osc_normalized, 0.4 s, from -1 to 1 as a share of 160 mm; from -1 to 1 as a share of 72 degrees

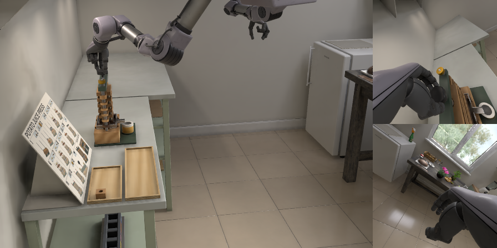R 539 -491 330, 0 0 -100, -60 -80 0, 39, tips 14 20 124, 23 74 125, 5 73 126, -11 40 66, -27 38 59. L 565 425 305, 0 1 -100, -99 12 0, 36, tips 16 -20 124, 23 -72 125, 5 -71 125, -12 -43 56, -28 -40 51. Base. Camera -1038 1212 757, 74 -56 -37, -61 -79 -2

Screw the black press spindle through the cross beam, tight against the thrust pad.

[0.000, 0.000, 0.000, 0.000, 0.000, 0.000, 0.17, 0.000, 0.000, 0.000, 0.000, 0.000, 0.000, 0.000, 0.000, 0.000, 0.000, 0.000, 0.000, 0.000, 0.000, 0.000, -0.001, -0.005, 0.003, 0.001, -0.001, -0.492, 0.20, -0.014, 0.201, 0.063, 0.006, -0.095, 0.020, 0.000, -0.085, 0.026, 0.000, 0.000, 0.000, 0.000, 0.000, 0.000, 0.000, 0.000, 0.000]
